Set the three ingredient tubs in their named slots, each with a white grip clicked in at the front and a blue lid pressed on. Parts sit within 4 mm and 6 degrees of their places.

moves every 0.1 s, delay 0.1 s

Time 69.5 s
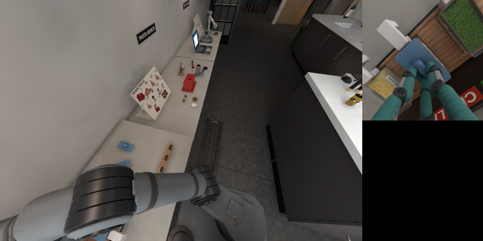C552 R416656239501600500472500404022e468559256

R500500500
R500502500500500500510
R500502500500500500507
hold
hold
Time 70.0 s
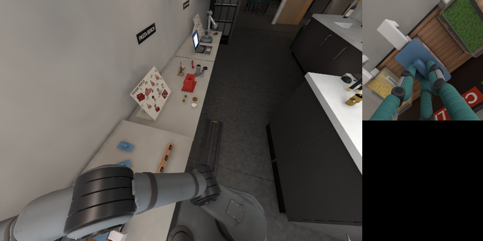C552 R416657239501600500472500404029e468559256

R500499500499500500508
R500494500
R500488500
R500484499
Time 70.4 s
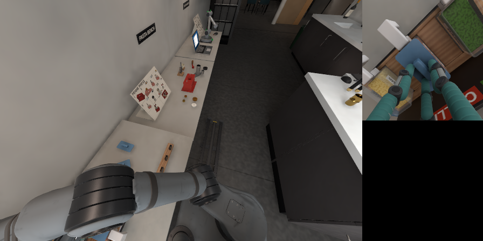C552 R416656239501600499472500404036e468559256

R501480501
R500472510501501500500
R500466521501501501503
R500471535501501502500
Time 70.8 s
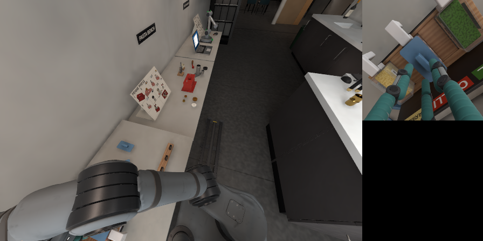C552 R416646241500600500472500404037e471555257

R499481547501501502505
R499490554501501501500
R499496556501501501500
R499501555501501502500
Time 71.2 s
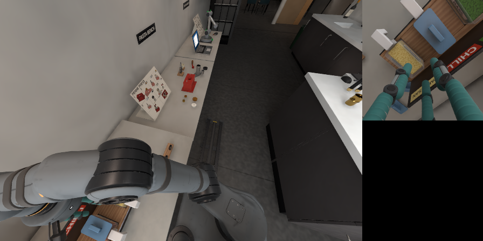C552 R415637259497600501471500404043e475552267

R499503555501501502503
R499504555501501502500
R499504555501501502500
R499504555501501502500
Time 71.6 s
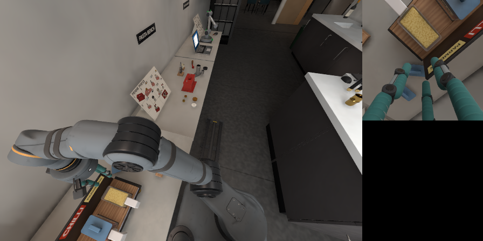C552 R415638284494600501469500405046e477553279

R499504555501501503504
R498505555
R498507555502501502500
R496513553502501503500
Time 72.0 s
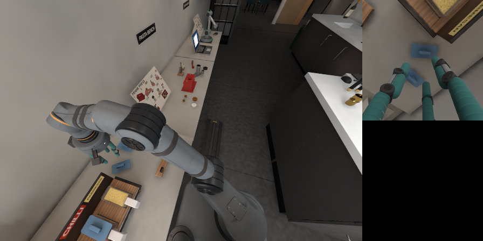C552 R414640308491600502468499405050e477556291

R494518551
R492526547501501502500
R490533542502501503500
R487540534502501503500
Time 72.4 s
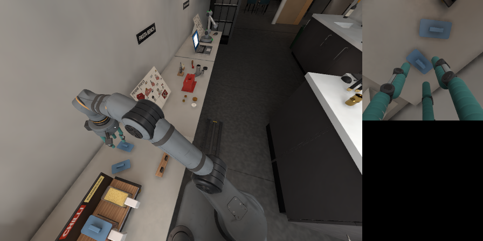C552 R411648330489599503467499406050e473565303

R486543527502501503500
R486543518501501503500
R487538511501501503500
R490529505
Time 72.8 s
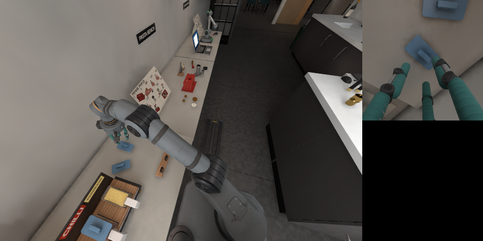C552 R406666342486599505466500406050e468579311

R493519502
R495510500
hold
hold
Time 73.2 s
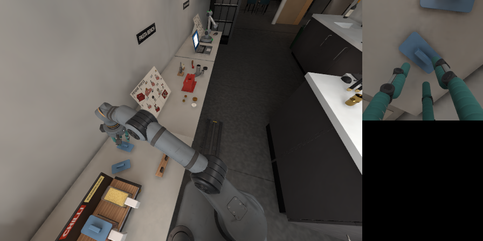C552 R404675344484599505465500406050e465586312

hold
R500504499500500501494
R500510498500499501492
R500514497500498500500
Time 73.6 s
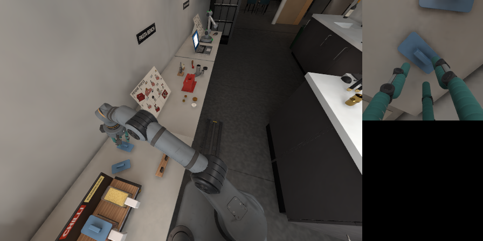C552 R403676344484598506465500406050e465586312

R500515497500498500500
R500515498
R500514499
R500512500
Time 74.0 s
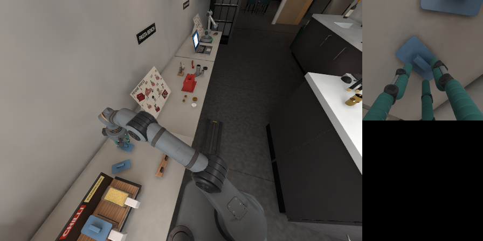C552 R404682342483598505468500405042e465588313

R500509500500499500471
R500505500
R500502500
hold
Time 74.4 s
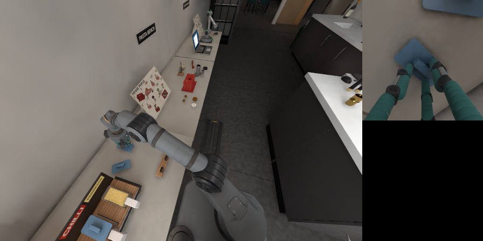C552 R403686342483598505468500405034e464590313

hold
hold
R500494500
R501486499
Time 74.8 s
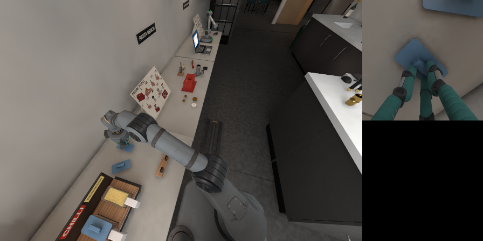C552 R403687342483598505468499405023e464590313

R505475490
R510468480
R515467469
R519471461
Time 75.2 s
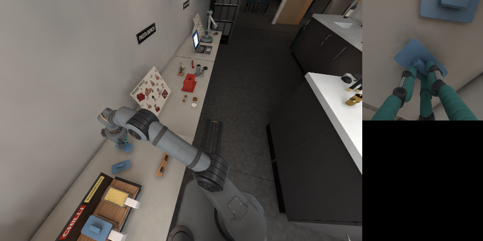C552 R405677338483598506468500405022e468581310

R521474456499499499500
R522477455
R522479455499499498500
R522480455
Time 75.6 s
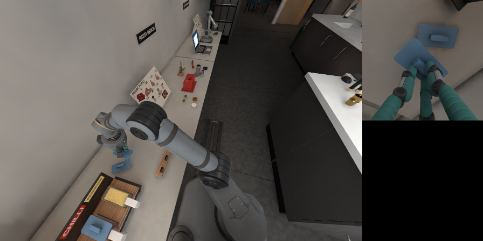C552 R414665321482598506469500405022e477564300

R522480454
R522481454
R522481454499499499500
R522481453
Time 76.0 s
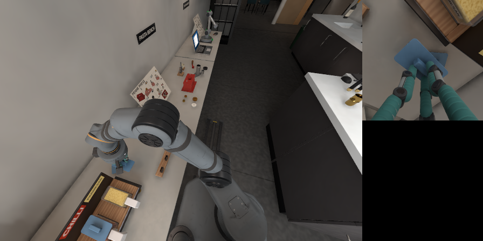C552 R424656301483598506470500405022e487553290

R521481453
R519482452
R512486450500499499500
R503492451
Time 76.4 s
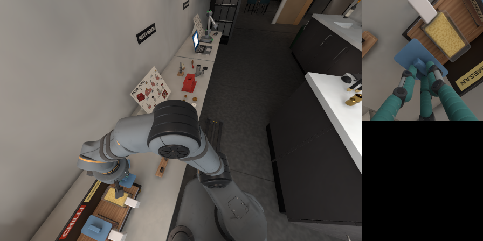C552 R433648281483598505471500404022e497545280

R488503466499499499500
R475512483
R475515496
R482511502
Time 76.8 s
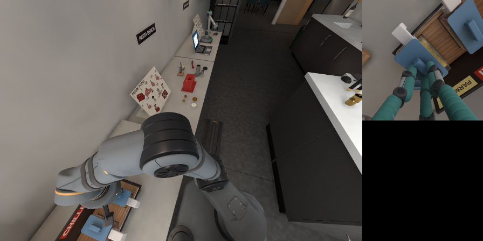C552 R429648267484599505472500404022e492546274

R491504502
hold
R500500500
hold
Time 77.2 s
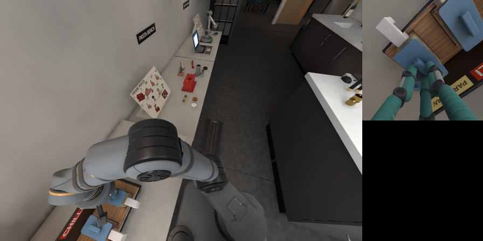C552 R424651267483599504472500404022e488549273

hold
hold
R500503500
R500507500
R500508500
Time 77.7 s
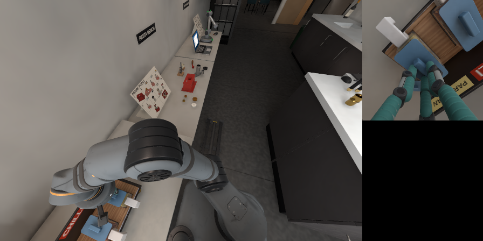C552 R425652267483599504472500404022e487549273

R500507500
R500507500
R500508500
R500507500
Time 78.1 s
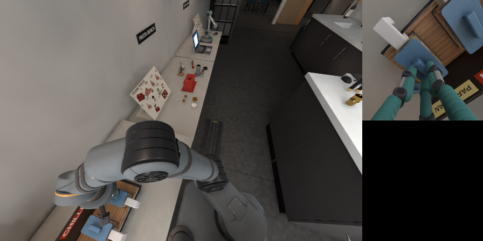C552 R424655267483599504472500404022e486550273

R500508500
hold
hold
R500505500
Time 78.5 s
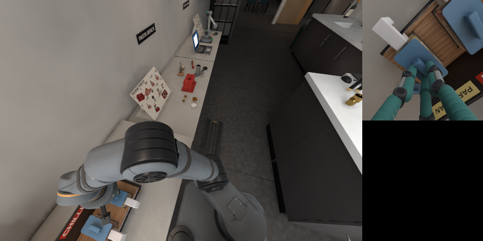C552 R424656267483598504472499404022e485550273

R500501500
R500499500
R500497500
hold
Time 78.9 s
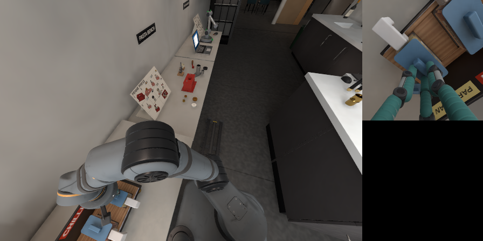C552 R425655267483598504472499404022e486550273

hold
hold
R500500500
R500502500501500500510
R500502500501500500507
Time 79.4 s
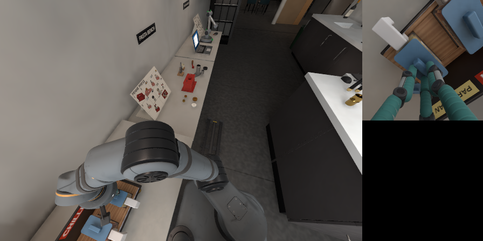C552 R425655267483598504472500404022e486550273

R500500499500500500500
hold
R500499500500500500508
R500494500
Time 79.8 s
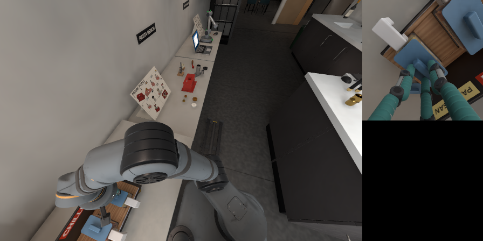C552 R425655266483598505472500404029e486550272

R500488500
R501484500
R501483504500499499503
R499490520499494498500
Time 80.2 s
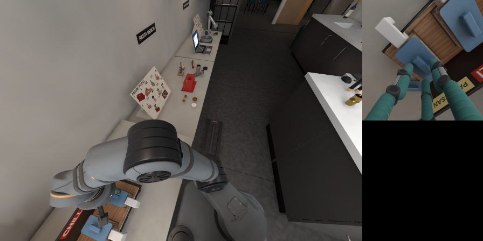C552 R425651266483598505472500404037e488548272

R497499538499488497504
R495508551499484496500
R491513553500482495504
R486519548500482495500
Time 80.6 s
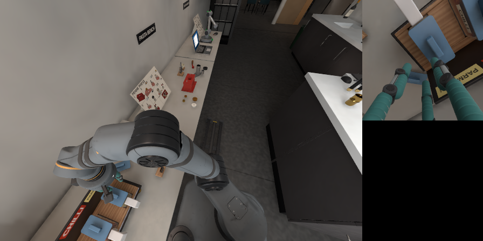C552 R423650281487599502487500401044e486550280

R482526543501482496503
R478533538501482496500
R476536532501482496500
R475536523502484497500
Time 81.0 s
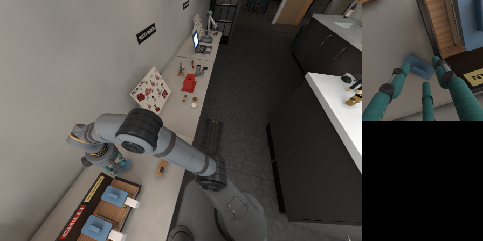C552 R416660300495600498514499401050e473562291

R477532514502486498500
R483524508502489499500
R488516505502493500500
R493508502502496501500
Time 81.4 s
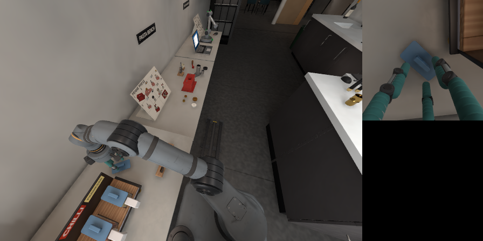C552 R407674307501600498535498406050e460578294

hold
hold
hold
R500505501500500500493
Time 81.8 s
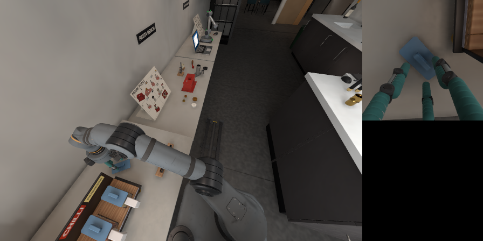C552 R405676308500600500538500408050e459580294

R500511502500500500492
R501514503
R501515502
R501515501
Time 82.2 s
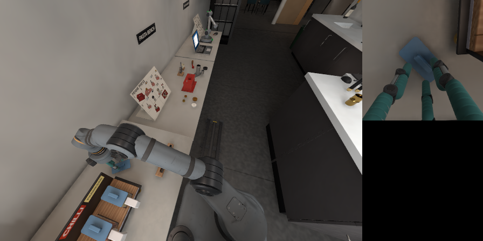C552 R405680308500600500538500408042e458582295

R500514500
R500512500
R500510500500500500470
R500505500
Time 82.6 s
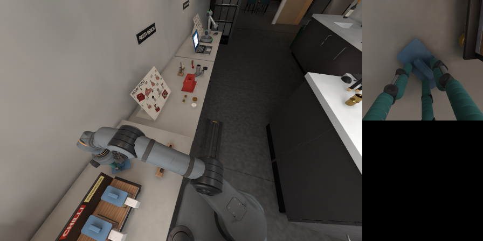C552 R406686309500600500538500408042e457585295

R499502500
hold
hold
hold
